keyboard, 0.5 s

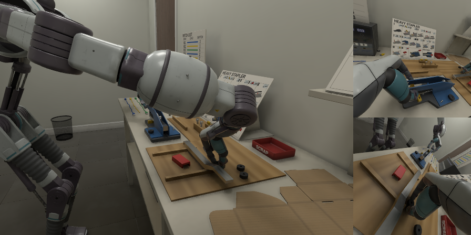R 136 357 660, 22 97 13, -47 -1 88, 9, tips 21 37 153, 23 79 155, 8 55 83. L -137 281 1132, 21 71 -67, -95 0 -30, 17, tips 21 -32 153, 23 -84 155, 9 -54 93. Camera 385, 0 30 96, 100 0 0

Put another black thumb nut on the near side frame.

R> a1 r7 s1 x9 middle 0 1 -2
